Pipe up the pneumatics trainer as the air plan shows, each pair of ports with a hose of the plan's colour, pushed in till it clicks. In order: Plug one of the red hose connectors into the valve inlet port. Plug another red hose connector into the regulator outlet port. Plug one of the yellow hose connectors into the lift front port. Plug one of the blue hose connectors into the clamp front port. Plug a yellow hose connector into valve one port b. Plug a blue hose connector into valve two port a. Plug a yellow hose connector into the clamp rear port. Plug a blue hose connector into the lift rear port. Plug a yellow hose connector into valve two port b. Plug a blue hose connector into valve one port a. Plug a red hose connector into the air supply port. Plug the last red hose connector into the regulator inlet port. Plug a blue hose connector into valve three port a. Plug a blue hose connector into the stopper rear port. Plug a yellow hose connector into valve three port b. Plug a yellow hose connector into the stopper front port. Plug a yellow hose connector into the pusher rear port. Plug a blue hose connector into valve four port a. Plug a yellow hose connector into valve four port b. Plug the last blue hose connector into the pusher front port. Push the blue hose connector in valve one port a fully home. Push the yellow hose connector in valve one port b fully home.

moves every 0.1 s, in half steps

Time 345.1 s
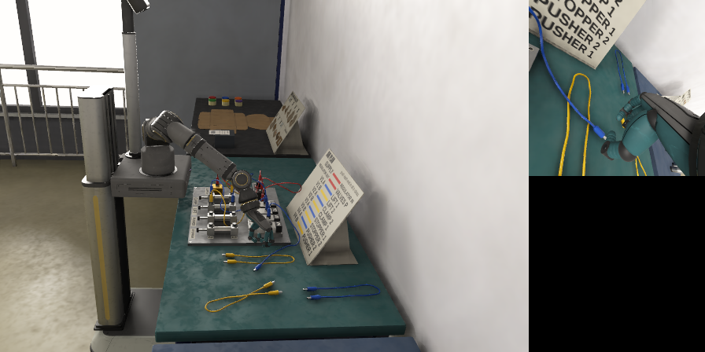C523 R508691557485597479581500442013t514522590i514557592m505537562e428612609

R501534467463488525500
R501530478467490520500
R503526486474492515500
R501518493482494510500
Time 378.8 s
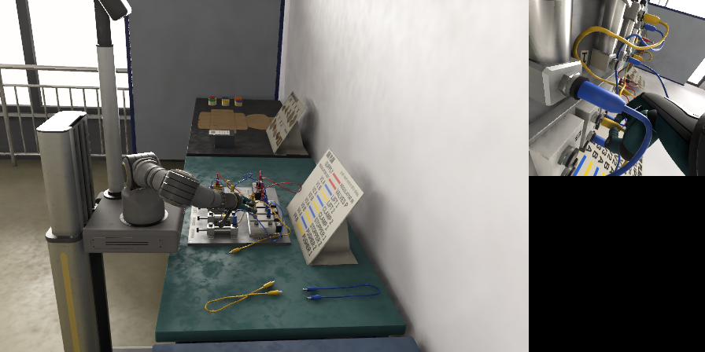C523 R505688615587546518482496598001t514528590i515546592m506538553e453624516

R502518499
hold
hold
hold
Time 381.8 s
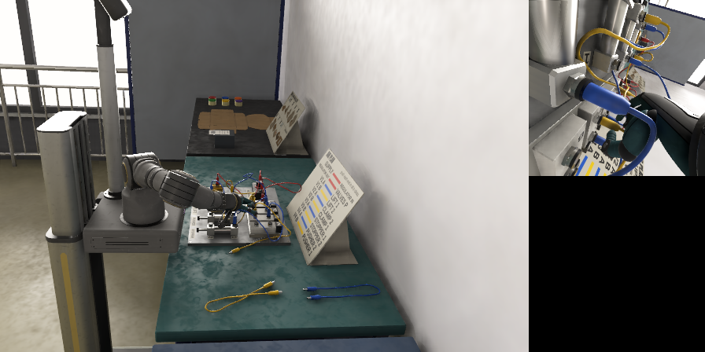C523 R505688615587547518482496598013t514522591i514557591m505536560e453625516

Rt500499500i499506500m500501503
hold
Ri500501500
hold
Ri500498500
hold
Ri500498500
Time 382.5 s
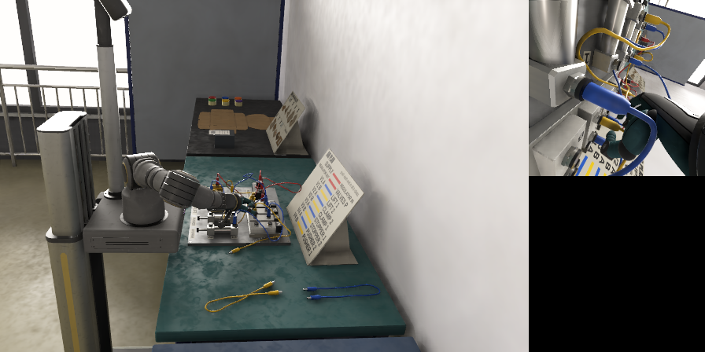C523 R505688615587547518482496598014t515522591i514559591m505537563e453625516

Ri500498501
hold
Ri500498501
hold
R497478499i500499500
R493450499i500500499
R490416496500498504500
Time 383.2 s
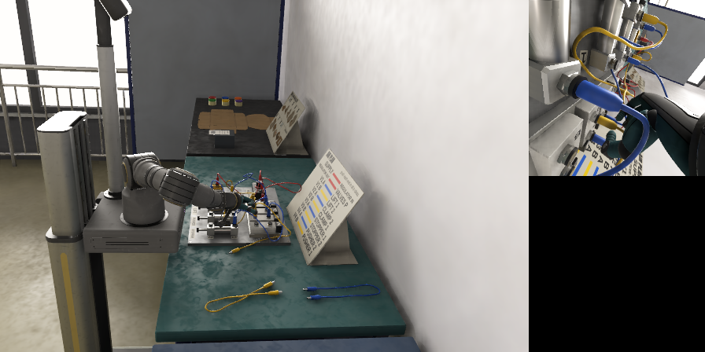C523 R505686615587547518482496598013t515522591i514557592m505537563e452622516

R490392496499496509500
R492388492495490519500
R496398491491486530500
R497412488489482540500
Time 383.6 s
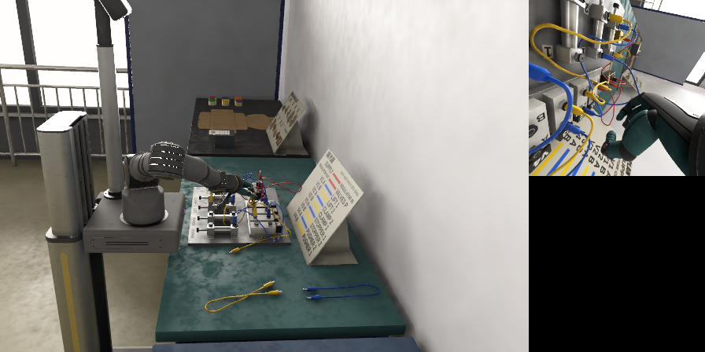C523 R503670614582554520479497598013t515522591i514557591m505537563e443604518

R497424484488480544500
R498434479487480547500
R497444473485478546500e468448533
R497454468483478546500
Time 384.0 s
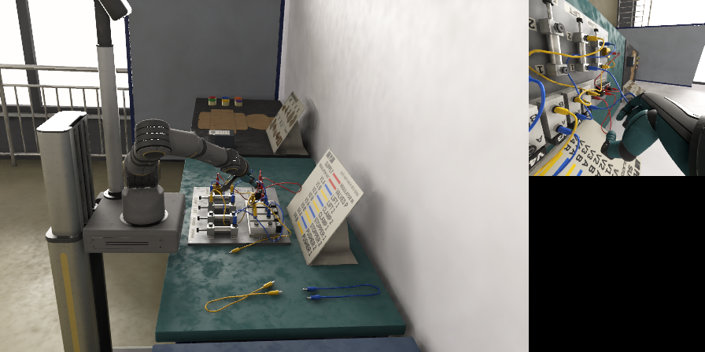C523 R502660611565573523469497595013t515522591i514557591m505537563e435592523

R499462466482478545500
R497474462482478545500
R498484460479480544500
R496496456479478544500
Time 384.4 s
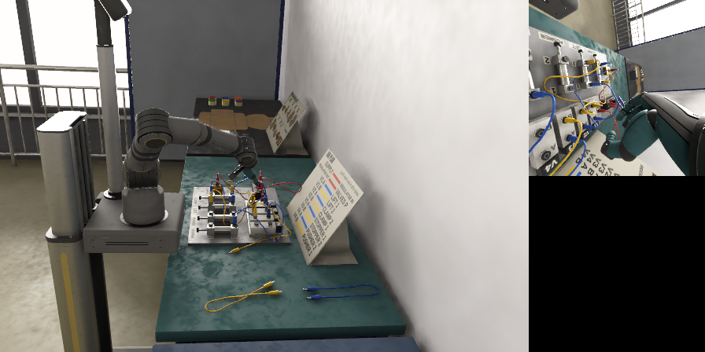C523 R501656606543588521459498591013t515522591i514557591m505537563e435587528

R496504456477478542500
R496512454477478542500
R494520455474480541500
R494530455472480540500
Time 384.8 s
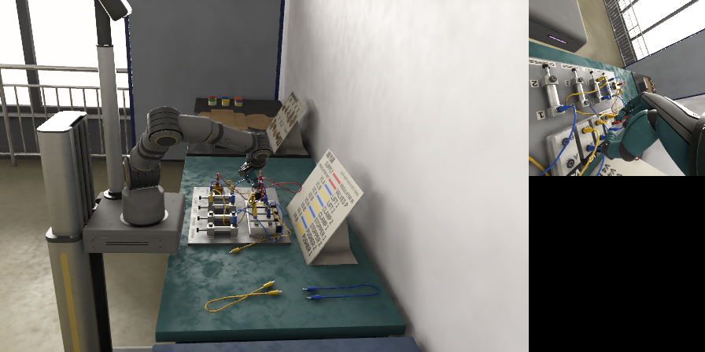C523 R499657599520597514449498586013t515522591i514557591m505537563e442588532

R495540457472480540500
R495548457471478539500
R494556459471478539500
R492562462468478537500
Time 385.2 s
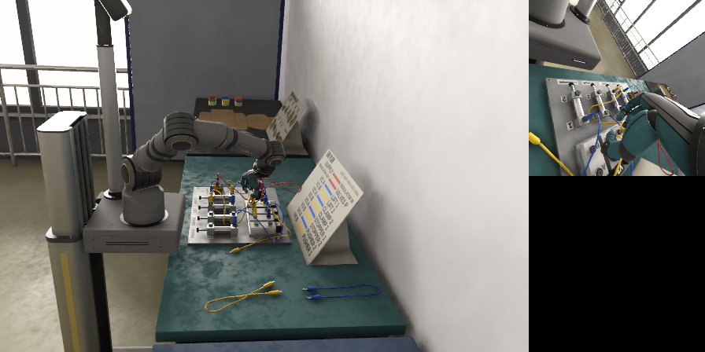C523 R497664591499600500440499580013t515522591i514557591m505537563e452592536

R493570464468478537500
R495578467467478536500
R494584470467478534500
R496590476464478533500
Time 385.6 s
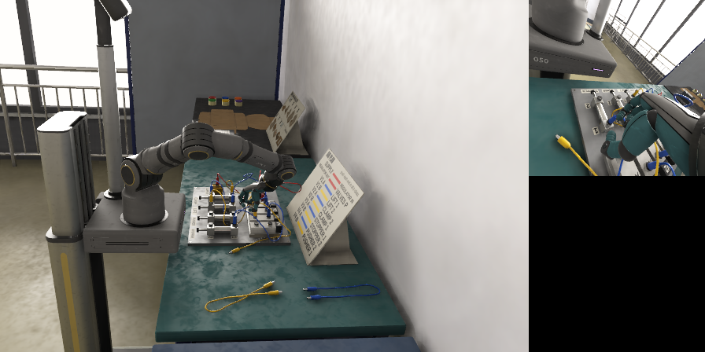C523 R496675586480596483431499573013t515522591i514557591m505537563e463601541

R496594480463478531500
R497594484467480529500
R497592488470482526500
R497584493476486519500
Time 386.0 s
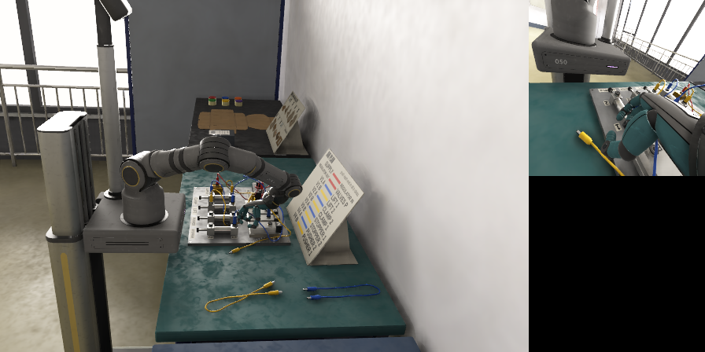C523 R495689582468587463424499565013t515522591i514557591m505537563e473613549

R498576496481490512500
R499556498490494507500
R499534498494496502500
hold
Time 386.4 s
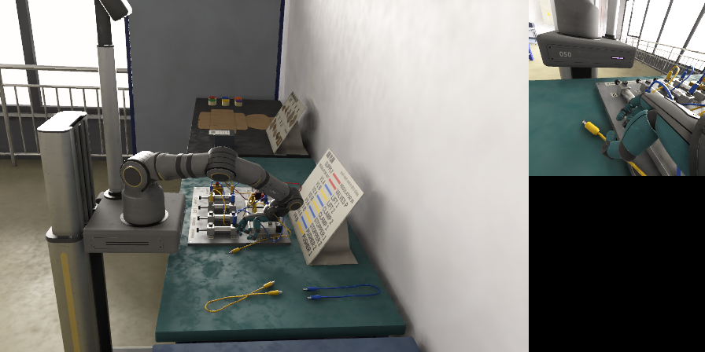C523 R495699582464582455421499561013t515522591i514557591m505537563e477621555

hold
hold
hold
R493506488502510499500
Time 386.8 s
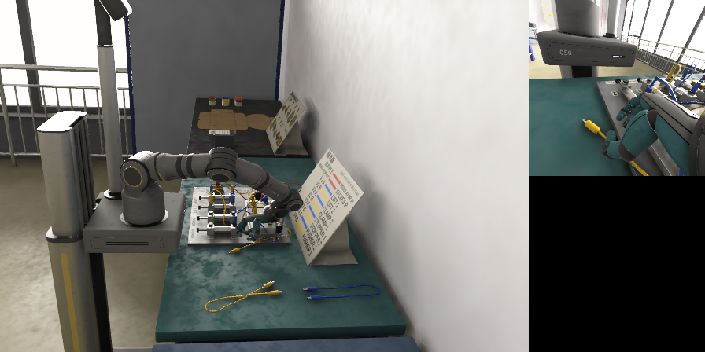C523 R495700582465582455421500561013t515522591i514557591m505537563e477622555

R484512478502520499500
R476520469501528497500
R474522465503532497500
R476524469503530497500
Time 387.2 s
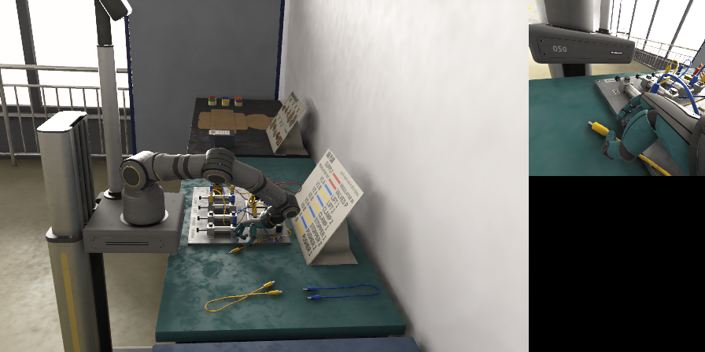C523 R491703577460583460430500571013t515522591i514557591m505537563e475620549

R480526474504524498500
R486530482502516499500
R491534489
R495526493
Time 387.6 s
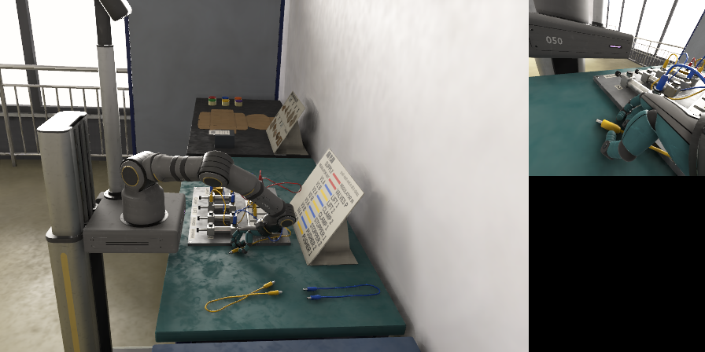C523 R489707575457583465436500577013t515522591i514557591m505537563e474621544

hold
hold
hold
hold
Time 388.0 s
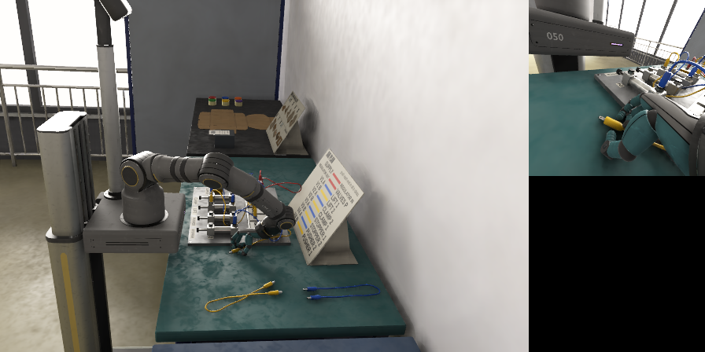C523 R489709574457584466437499577012t515522591i514557591m505536562e474622544

hold
Rt500505499i501495500
hold
Rt500504500
Rt500502500i500495500
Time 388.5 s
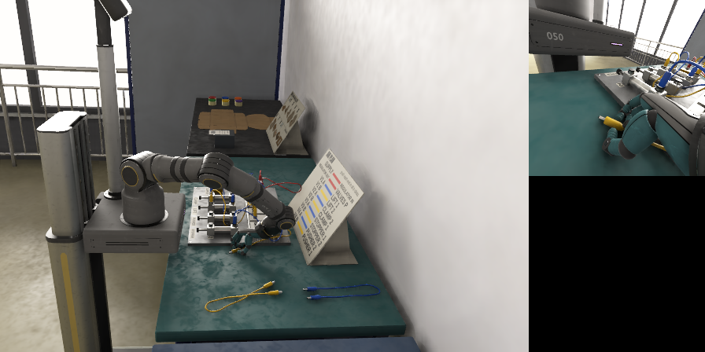C523 R489709574457584466437499577006t515526590i515553591m505536562e474622544

Ri500495500
Rt500501500i500495500
Rt500502500i501495500
Rt500498500i500499500
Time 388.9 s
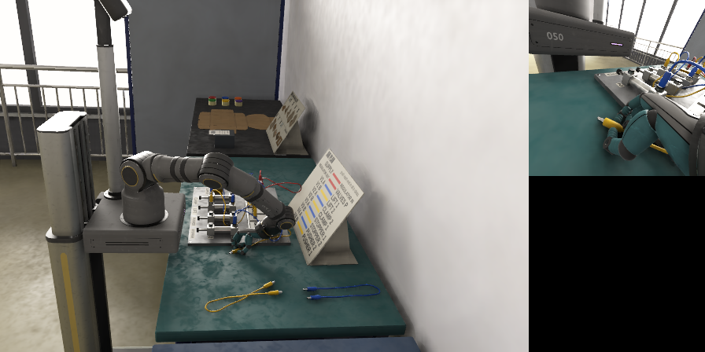C523 R489709574457584466437499577003t515527591i515548592m505536562e474622544

Rt500506497i501493496m500501499
Rt502513493i503487491m500500498
Rt502518490i504484488m501500497
Rt503519489i504483488m501500497
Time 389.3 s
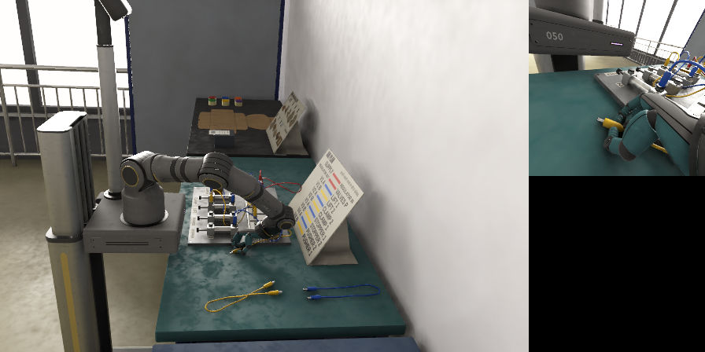C523 R489709574457584465437500577001t515528590i516547591m505535559e474622544

R499500503
Rm500500497
hold
R500500500m500500498
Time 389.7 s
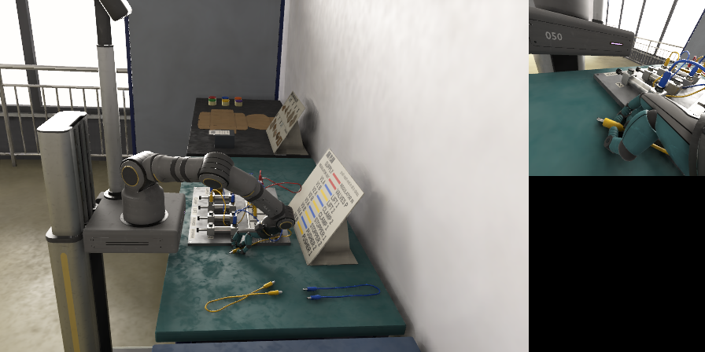C523 R489709575457583465437500577000t515529590i515547591m506536556e474622544

Rt502516491i503484489m500501498
Rt502512493i503487492
Rt501508496i502491495m500501498
hold
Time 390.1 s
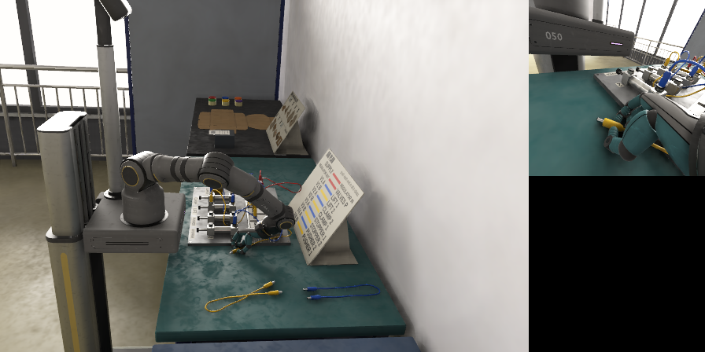C523 R489709575457583465437500577001t515528590i517547592m506537553e474622544

Rm500501499
hold
hold
hold
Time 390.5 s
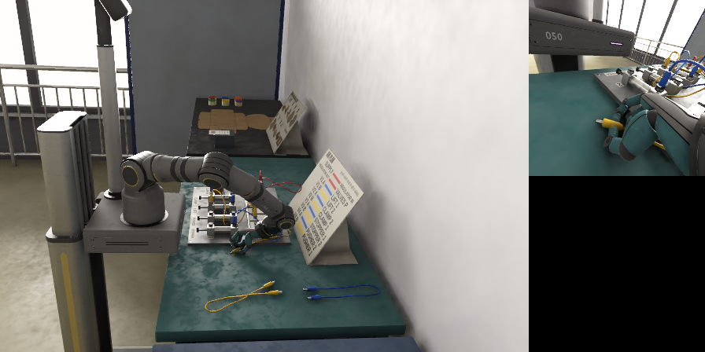C523 R489709575457583465437500577002t515528590i519547592m506537553e474622544

hold
hold
R510480478502500499500
R522460454503500497500
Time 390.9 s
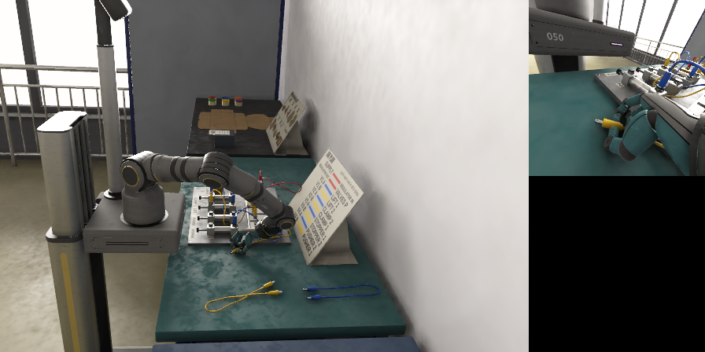C523 R489708573457584465437500577001t514528590i519547592m506537553e474622544

R536438422507502491500
R546426400513504484500
R553418390517506478500e456458443
R557410393521506474500t503509496i499490494
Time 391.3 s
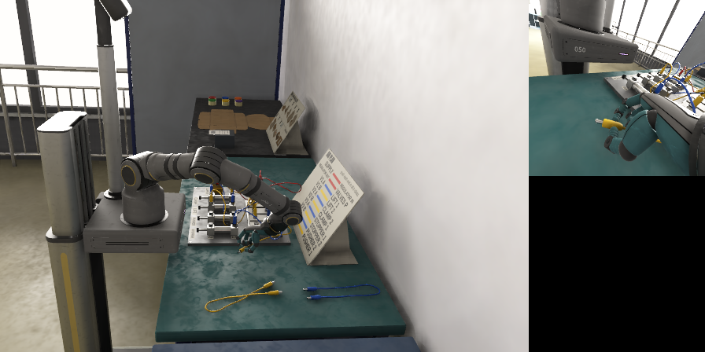C523 R496697559464589472438500579002t514528590i519547592m506537553e469615538

R553406425523508468500t503508496i499491494
R545404463528508464500t503510495i500489493
R528410521528508460500t502509496i500490494
R511422567528508460500t502508497i500491495
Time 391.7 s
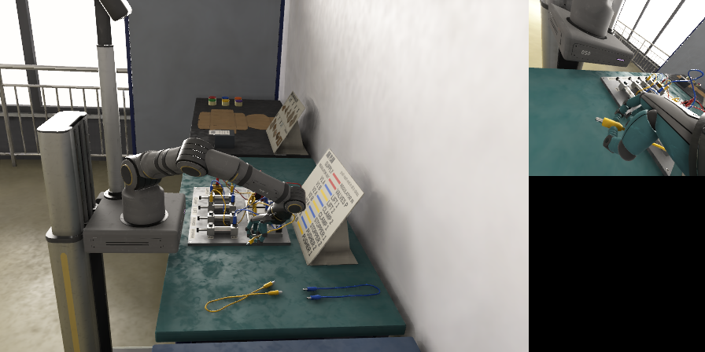C523 R504683555482597487442500581002t516528590i520547592m506537553e461608531

R497438595527508462500
R487454603525508466500t502511494i496489492
R486466595525508466500t503513493i496488491
R484476581523508466500t503515492i498486490
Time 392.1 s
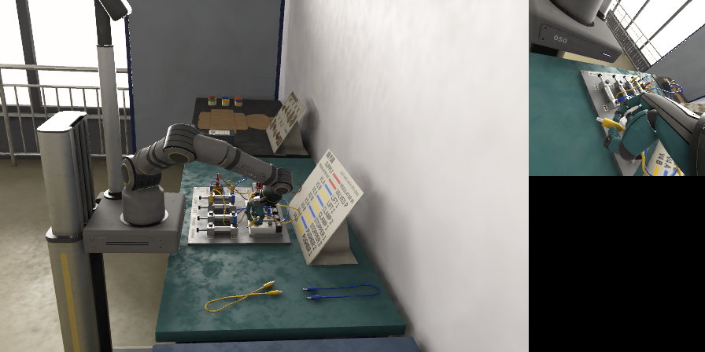C523 R503676570501600500445501583002t515528590i517547592m506538553e453598530

R488484557521508472500t503517491i501485489
R492490536516506476500t503518490i503484488
R496496517511504485500t503519489
Rt503515492i503487491
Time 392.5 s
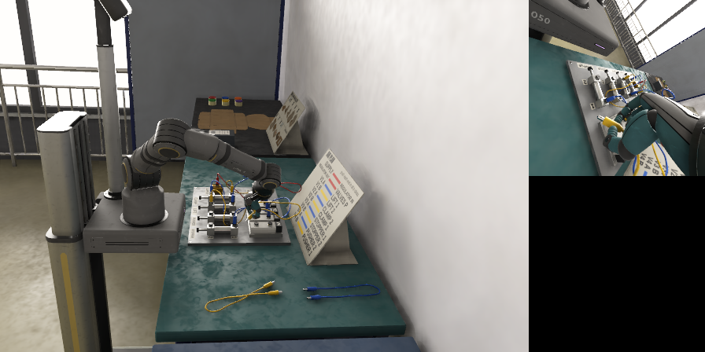C523 R502674576513599507448501585001t516528590i515547592m506538553e446594528

Rt502510495i502490494m500501499
Rt501508496i501492495
R500500500502500499500
hold
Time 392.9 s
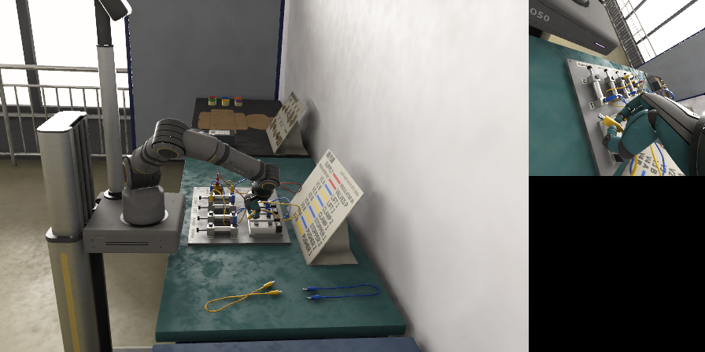C523 R502674576514599508448500585002t517528590i515547592m506538552e446594527

hold
hold
hold
B493504500
B482511500
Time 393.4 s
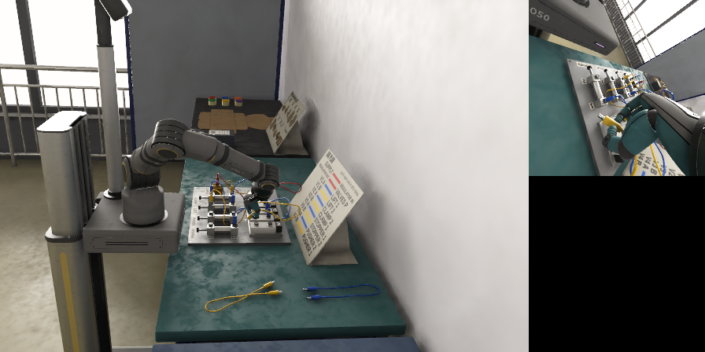C523 R501675577514599509448500585002t517528590i515547592m506538552e445594527

B469519500
B459525501
B451530501
B447532501
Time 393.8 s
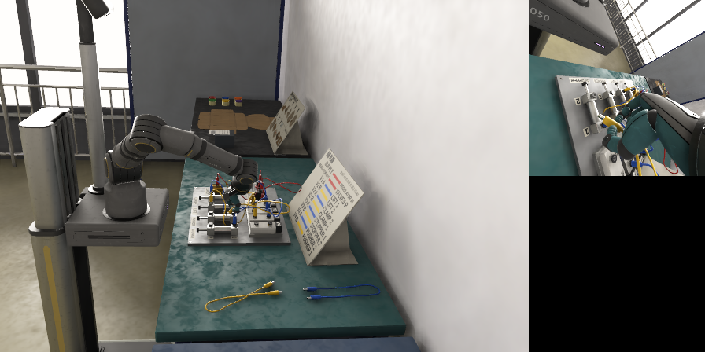C523 R482674586514599509448500585002t517528590i515547592m506538552e429594536

B446533500
B449531500
Rt499508497m500499501 B455527500
B465521501
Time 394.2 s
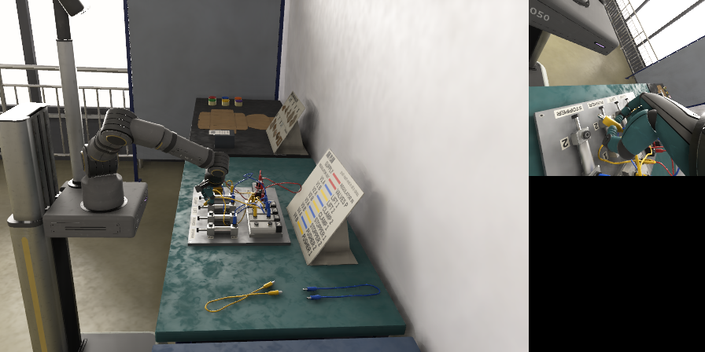C523 R461674597514599509448500585002t517528590i515547592m506538552e407594546

B478514501
hold
hold
hold
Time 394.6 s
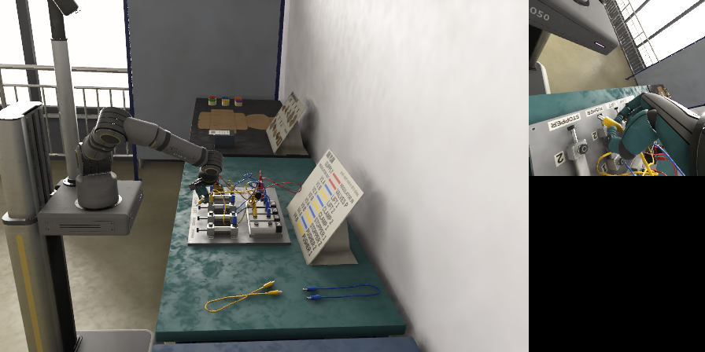C523 R458674599514599509447500585001t516528590i515547592m506537553e402594550

hold
hold
hold
hold
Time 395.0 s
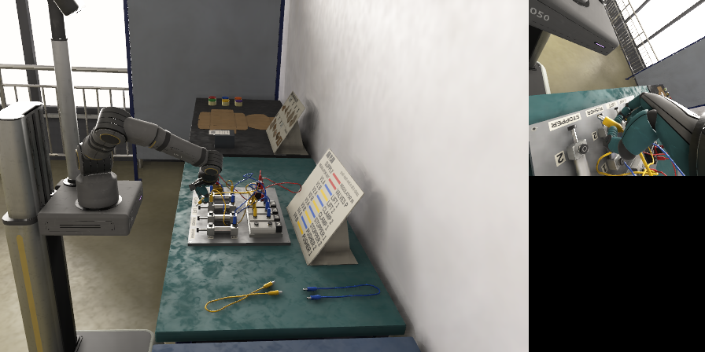C523 R458674599514599509447500585001t516528590i515547592m506537553e402594549

hold
hold
hold
R500500500505502491500
R499500498510504483500
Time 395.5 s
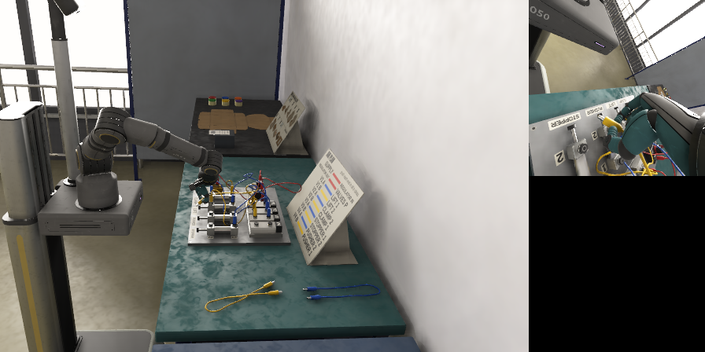C523 R458674599516598510448500585001t516528590i515547592m506537553e401594549

R501502497518506471500
R505502496522508465500
R510506498524508459500
R512508497525510457500
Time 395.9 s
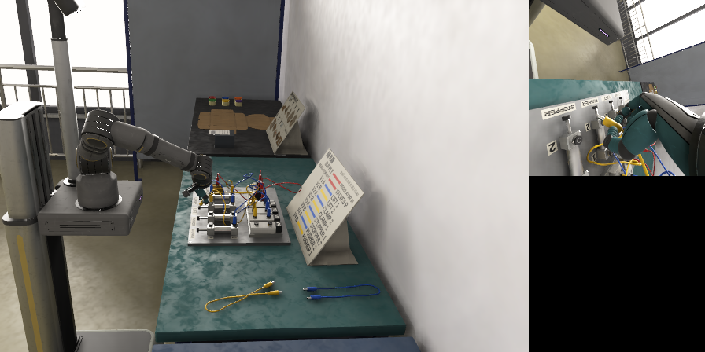C523 R459675599534592519451500587001t516528590i515547592m506537553e395595544

R514510498524510455500
R516512497524510455500
R519516498522510454500
R519520498522510454500
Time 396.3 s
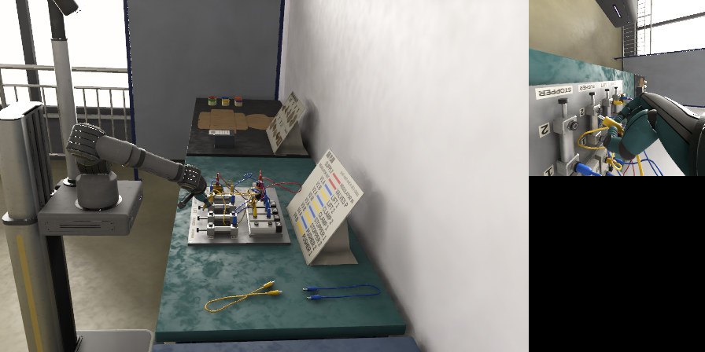C523 R462677599556578528456500590001t516528590i515547592m506537553e387602536

R519524498522510454500
R517528499522510454500t499508497i502491495
R513532501519508457500e458618457
R511534500516508461500e457624466
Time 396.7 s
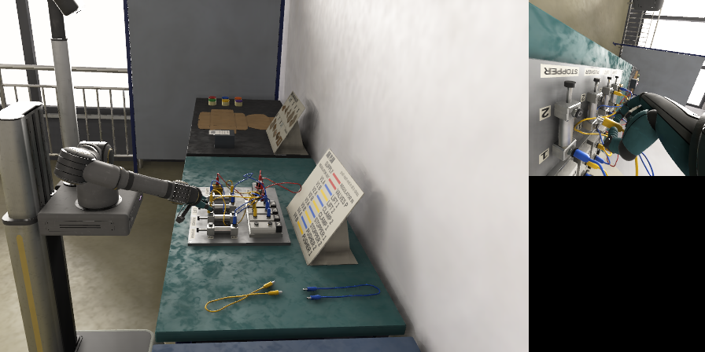C523 R465681599574560532460500592002t514528590i517547592m506537553e381617528

R507534501513506469500e459614474
R505534502510506476500e470598487
R503526501506504484500e480566493
R503516501
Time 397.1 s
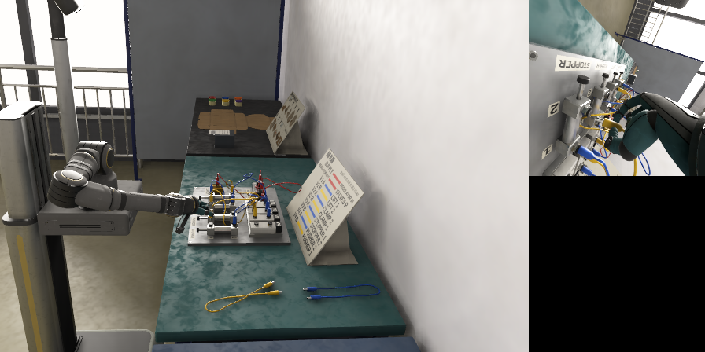C523 R466685599581548533462500593001t514528591i518546592m506537553e375633525

hold
Rt502509496
hold
hold
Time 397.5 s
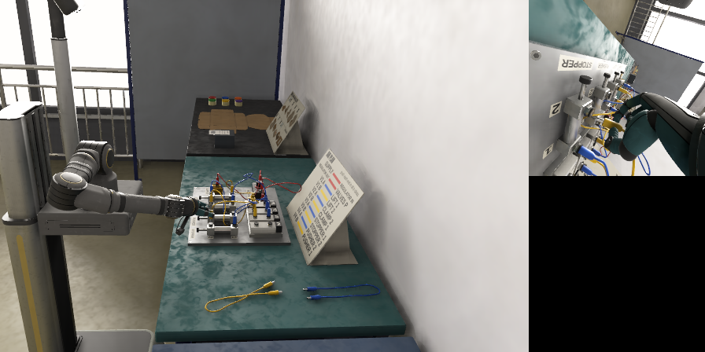C523 R467685599582547533463500593001t514528591i518546592m506537553e375635525

hold
hold
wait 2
R500500500510500498500e485536500
R499502498520500496500
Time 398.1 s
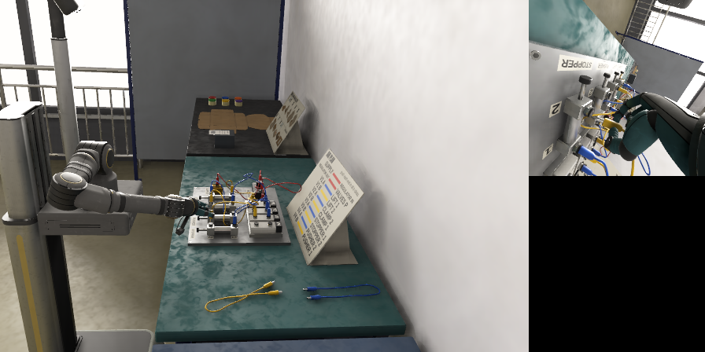C523 R466685599582547533463500593001t514528591i518546592m506537553e374635525

R497504499530502494500t503509495e458600509
R497504499532502493500e455610517
R497506499527502493500
R500508500522502495500
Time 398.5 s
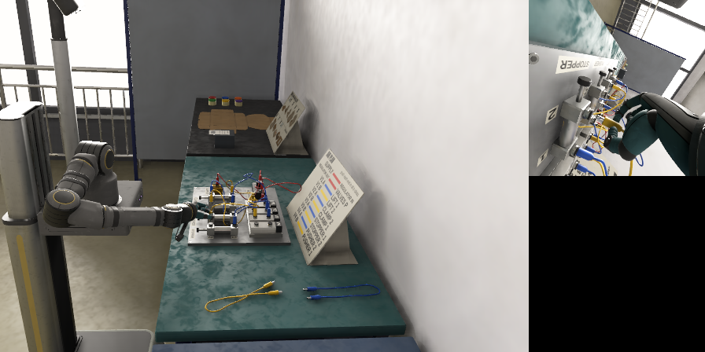C523 R466686599584538539463486592001t515528590i518546592m506537553e368650526

R500508500514500496500
hold
hold
hold
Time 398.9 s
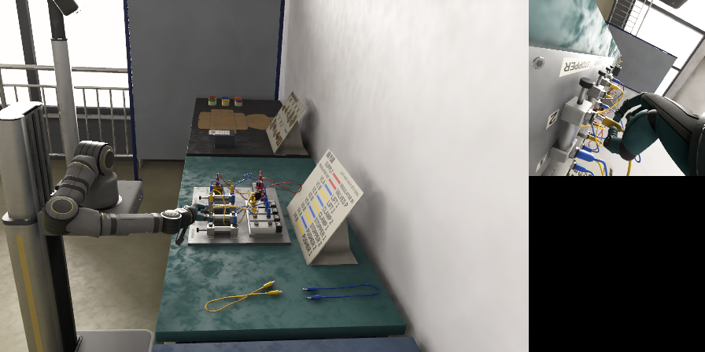C523 R466687599584535541463482591001t515528590i518546592m506537553e366656528

hold
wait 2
R500500500498502496500
R500500500499502492500
R500500500497502488500
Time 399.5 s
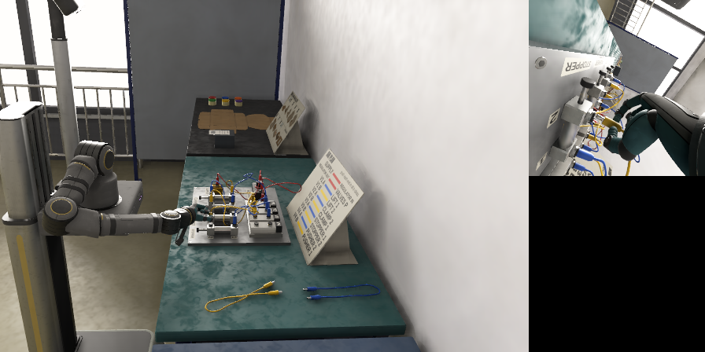C523 R466687599585533540463483591001t515528590i518546592m506537553e366656528

R501502502499502487500
hold
R503504501499500494500
R502506499
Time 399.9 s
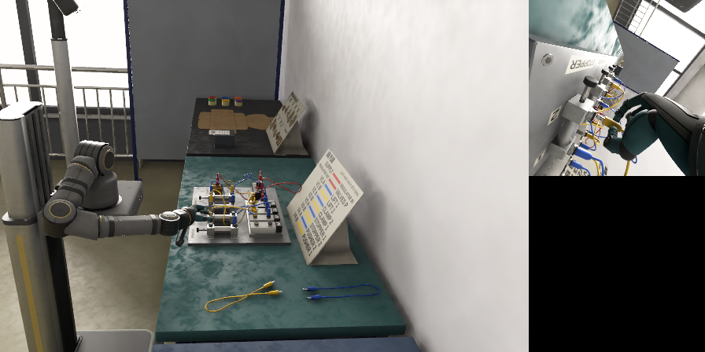C523 R466687599587529540463485592001t515528590i518546592m506537553e364659529

R502508499
R500508500
R500506500
hold
